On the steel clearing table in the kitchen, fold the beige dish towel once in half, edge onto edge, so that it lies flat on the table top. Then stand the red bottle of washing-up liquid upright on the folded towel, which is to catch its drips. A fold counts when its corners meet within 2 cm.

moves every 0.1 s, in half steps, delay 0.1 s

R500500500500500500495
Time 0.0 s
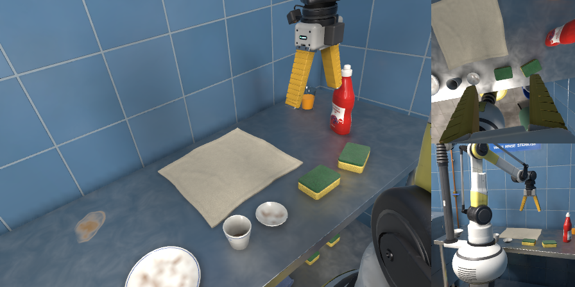C533 R546571395500600500582500557111e548467294

R488506495
R471516487500500500484
R449528476
R428538468500498500488
R416544463
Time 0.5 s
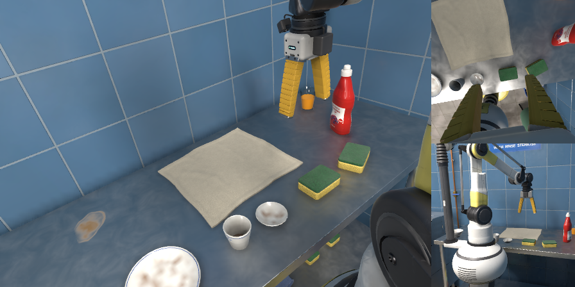C533 R539576392500600500582500557091e548467293

R411546462498498501489
R411546462
R410548460499498503488
R410548460
R408548461499498503489
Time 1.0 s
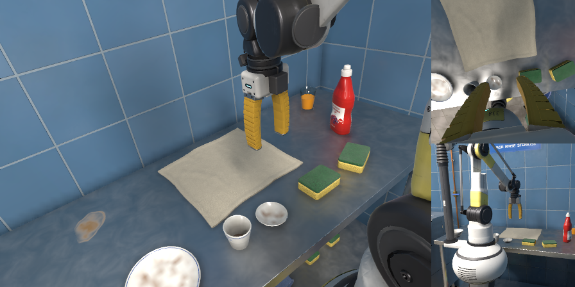C533 R515588381501600500581499558062e546467295

R409548463
R411550462498500501489
R412556461
R419562464499498503500
R426568469
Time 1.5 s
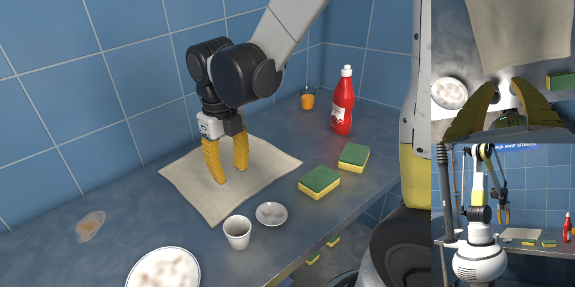C533 R492602371501600501581498558041e537469305

R433570472
R446566478
R466550485
R483528491
hold
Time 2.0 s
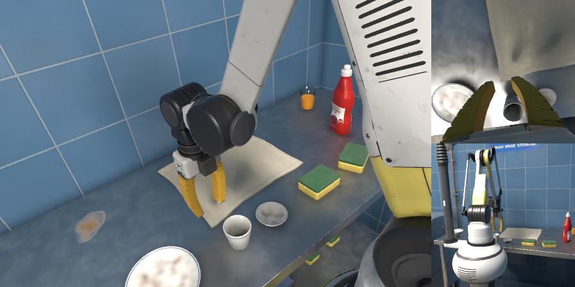C533 R478618364500600501581499559041e521476318

R497502499
hold
hold
R501516502
R503542501
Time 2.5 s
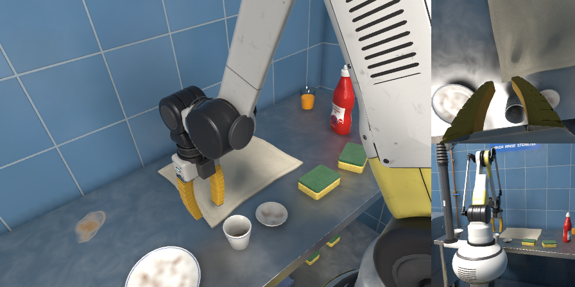C533 R478619364500600500581500559041e520476318

R501554502
R501548502
R502538499
R502530499
R500520500
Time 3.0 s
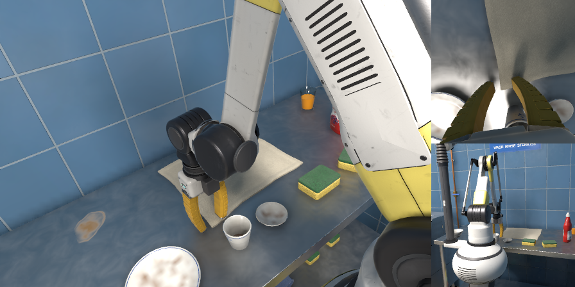C533 R478631365500600500581500559041e513483327

hold
hold
R500510500498500501488
R503508501
R505506504498500501478
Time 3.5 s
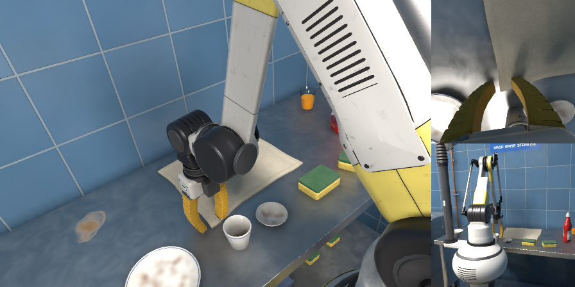C533 R479631365500600501581499559040e512483328

R510506508
R512506509498500501476
R512504509
R512504509500500500495
R513504511500500500495
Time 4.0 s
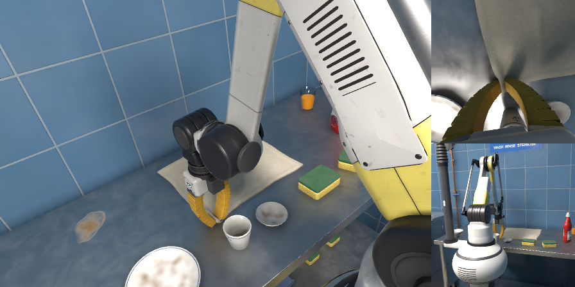C533 R481631366500600500581500559006e513484329

R513502511
R510502508
R504504502
R500504500500500500490
hold
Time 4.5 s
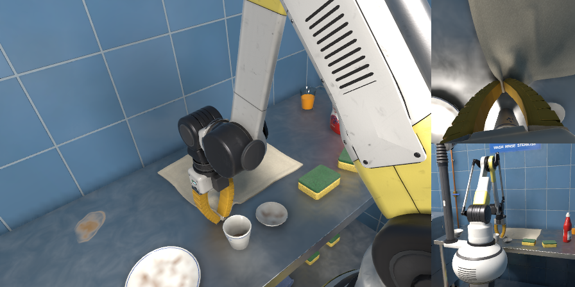C533 R483631368500600500581500559003e514484330

R501500502
R511488510
R524472521
R540448532
R549434541
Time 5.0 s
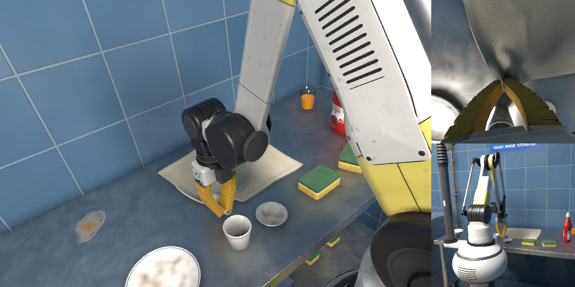C533 R487627371500600500581500559002e517482329

R558428547
R564434551
R570446556
R577458561
R581476564
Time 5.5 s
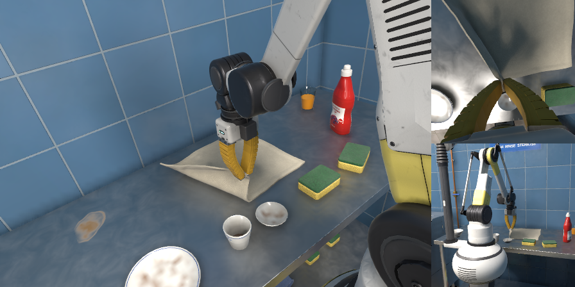C533 R503611384499600499581501559002e533473320

R587486565
R588494564
R588498564
R583500563
R579498560
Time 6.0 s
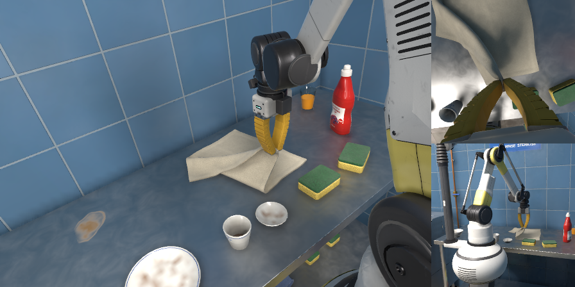C533 R527608403499600499581501559002e542475326

R564498546
R543498530
R521500516
hold
hold
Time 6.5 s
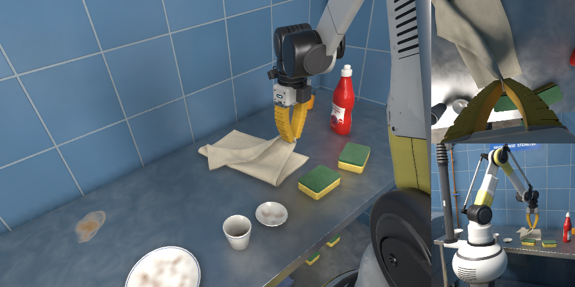C533 R537608410500600500581501559002e545476330

hold
hold
hold
R514516504500494500500
R527536510500486500500
R532554516500482500500
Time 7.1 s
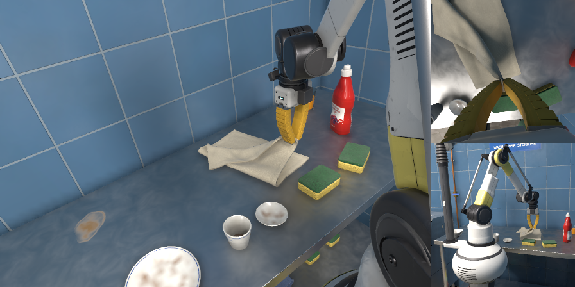C533 R539610411500600500579500562002e545477331

R529562518500480500500
R520560514500484500500
R511550510
R505542504
R503536501499498498534
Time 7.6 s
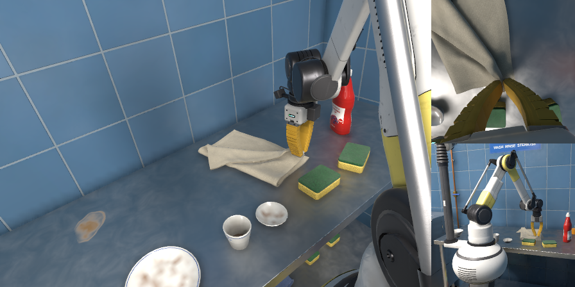C533 R544626414500600500571500570002e547486346

R501522502
R498508501500500500500
R500500500
hold
hold
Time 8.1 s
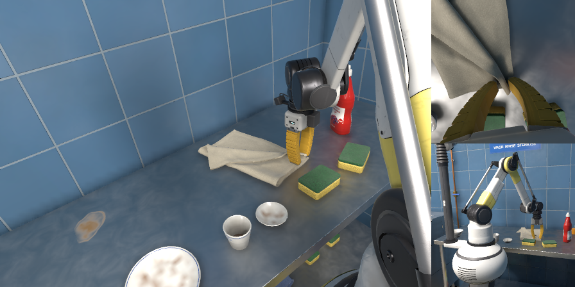C533 R545628415500600500571500571034e547488348

hold
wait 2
R500478500
R497456499
R487438498500496500500
R471438498500492500500
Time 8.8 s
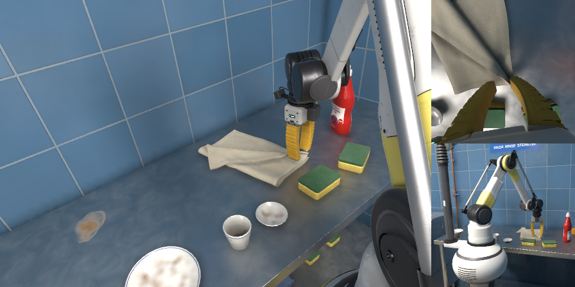C533 R544622414500600500570500571035e547485345

R455454498500482500500
R441476498500470500500
R429494497500464500500
R422502497501462502503
R417504497501462502500
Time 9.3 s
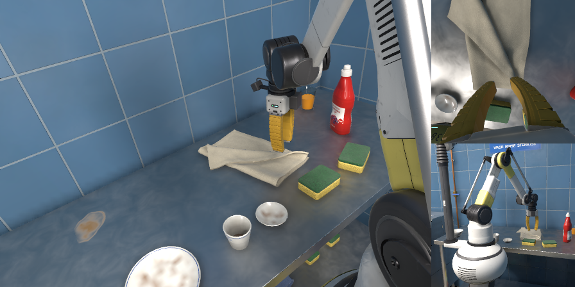C533 R530614414501600500552500585035e542480337

R419504496501462502500
R419504496498462501500
R421504495498464501500
R419504496501464502500
R419504496501464502500
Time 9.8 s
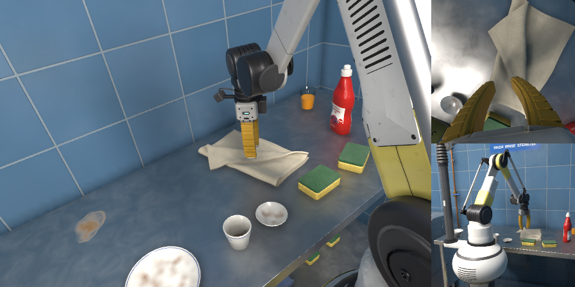C533 R508615413501600500520500598038e533482338

R419504496499462503500
R420504498498462501503
R422504497500464500500
R430504495501468502500
R442504497499474503500
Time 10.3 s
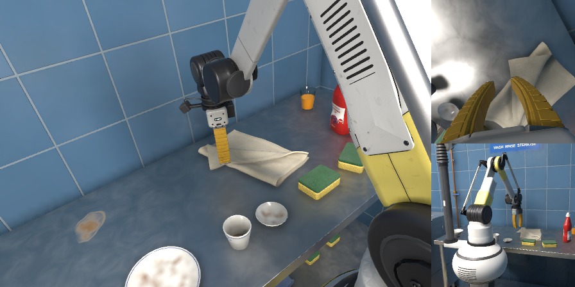C533 R487616411501600500486500599038e524485339

R462502499499482503500
R481500499
hold
hold
R501500502500500500500
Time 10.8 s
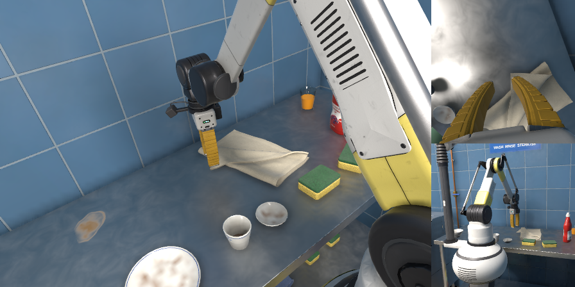C533 R480616411500600500476500597042e520487339

R500500500
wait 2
R500520512500506500500
R501538525500510500500
R499550533500512500500
R499548531500512500500
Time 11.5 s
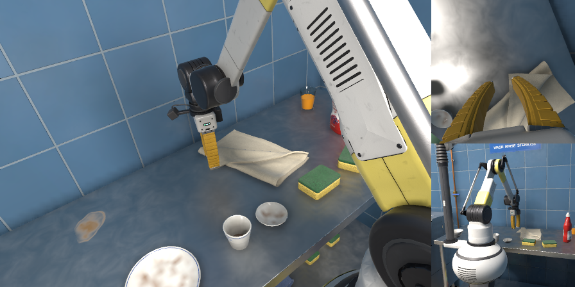C533 R480621413500600500479500598042e519490343

R499540522500510500500
R500530512500506500500
R500524504
R501520502500500500488
R499514503
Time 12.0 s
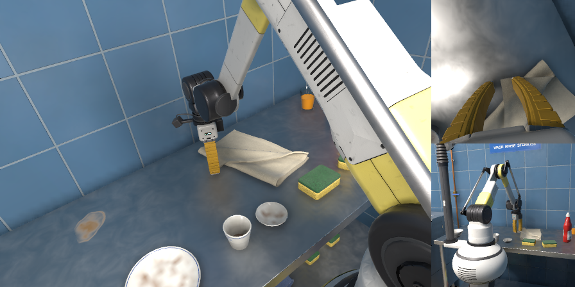C533 R480630418500600500486500599042e516497350

R499512505500500500478
R497510511
R498508513497500499490
R497508515
R498508517498500501494
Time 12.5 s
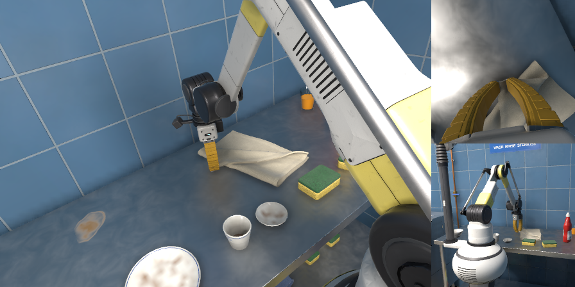C533 R479631420500600501486499599012e516498351

R497508518498500501494
R497508518
hold
hold
R499506503
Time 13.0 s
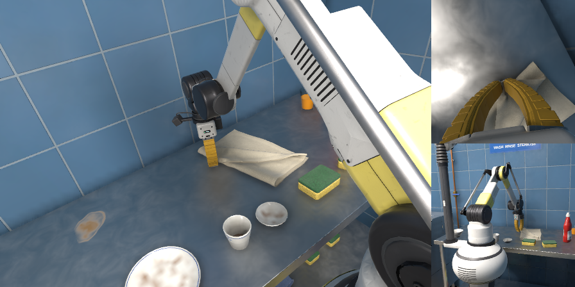C533 R479631424500600500486500599004e515500352

hold
R501504502
R505490504498504501500
R511470510498512501500
R518444515500520500500
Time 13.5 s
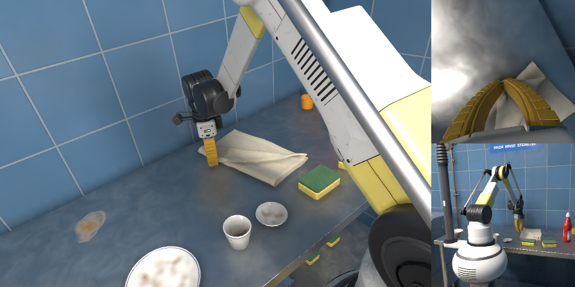C533 R480629425500600500489500599004e517499352

R523424516500524500500
R525418520500530500500
R526424522500534500500
R524434521500534500500
R525442523500534500500
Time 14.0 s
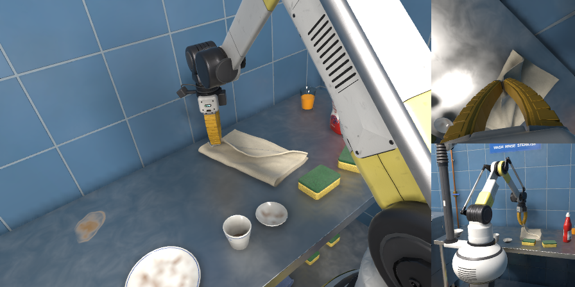C533 R485612429500600499511500599004e522492347

R525454534503534501500
R524468549504534502500
R525490567505534504500
R523514575506532506500
R520530574507532508500
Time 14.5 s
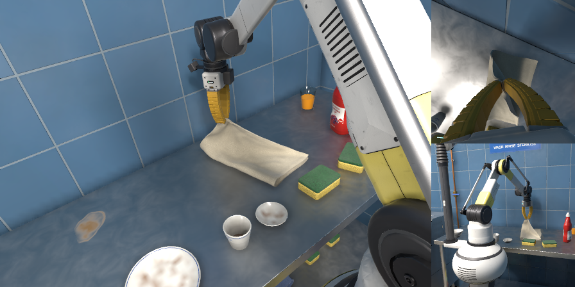C533 R491602440498600501541500591004e526491348

R516536563507528508500
R513534546506522506500
R505526529504514502500
R504512514503508501500
hold
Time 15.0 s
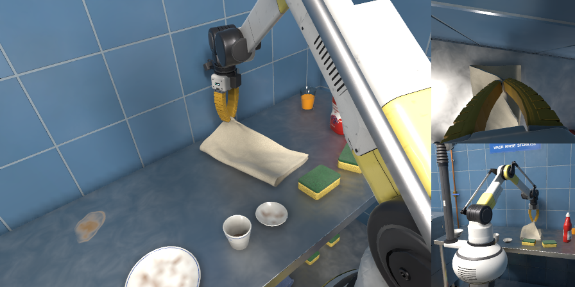C533 R495610455494600506560499580004e528500357

hold
R499500498
hold
hold
hold
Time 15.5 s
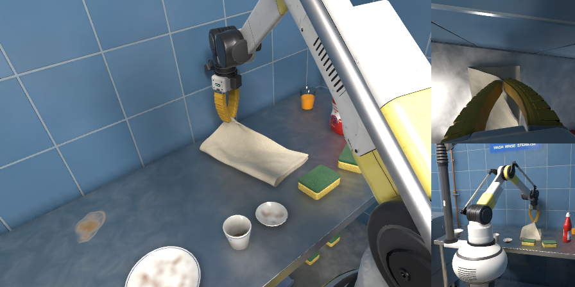C533 R495610455494600507561498579004e528500357

R506510515499506503500
R513524530499514503500
R514542540499518503500
R509554539501518502500
R504554530500512500500
R502548520
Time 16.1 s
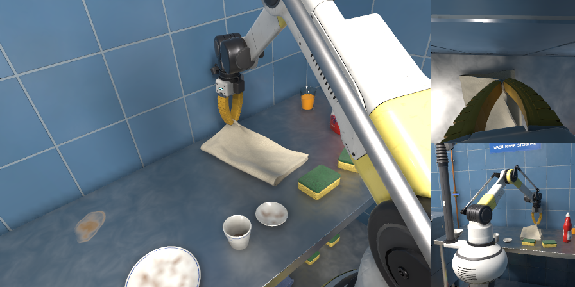C533 R497618462493599507570500571004e528508363

R499540510
R499534505500500500531
R498520504
R498506501
hold
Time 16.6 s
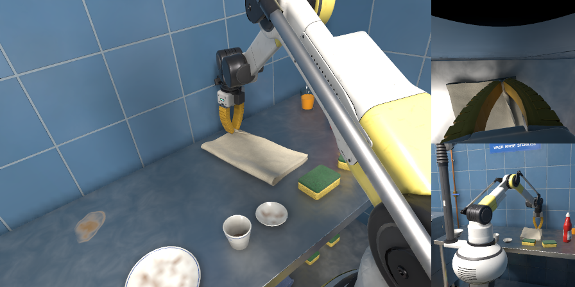C533 R497628466493600506571500570008e527515368

hold
R500500500500500500497
hold
hold
R500500500500500500509
